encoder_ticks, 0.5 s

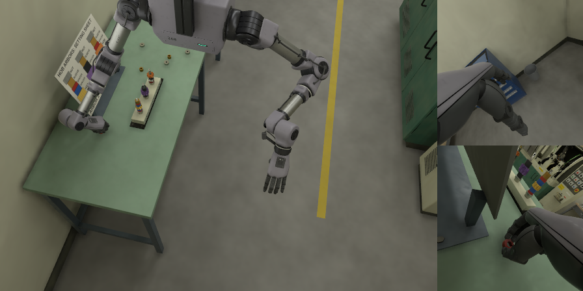R joints 6 26 52 48 -95 -153, 237 -452 24, 0 0 -100, -66 75 0, 18, tips 15 29 124, 22 62 125, 5 64 125, -11 40 64, -27 38 58. L joints -24 56 122 30 -53 33, 408 432 305, 0 0 -100, -100 0 0, 96, tips 15 12 123, 26 -105 124, 5 -106 125, -16 -106 122, -40 -102 103. Torso joints 738. Base. Camera 1091 347 1677, -49 -10 -87, -25 97 3
2113,2343,2641,2590,971,305,18,15,29,124,22,62,125,5,64,125,-11,40,64,-27,38,58,1780,2681,3433,2393,1440,2421,96,15,12,123,26,-105,124,5,-106,125,-16,-106,122,-40,-102,103,738,0,0,2048

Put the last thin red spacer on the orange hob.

1912,2487,3096,2776,838,517,3,16,43,120,21,54,123,5,55,122,-11,40,60,-27,38,54,1780,2681,3433,2392,1440,2420,96,15,12,123,26,-105,124,5,-106,125,-16,-106,122,-40,-102,103,738,0,0,2048
